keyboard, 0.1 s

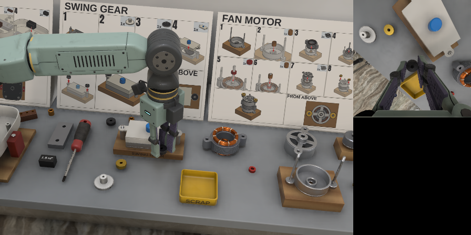R -7 603 652, 0 100 1, 68 -1 73, 24. Camera 686, 3 62 78, 100 -5 0

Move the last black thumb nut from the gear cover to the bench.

> a1 f14 s1 e7 x9
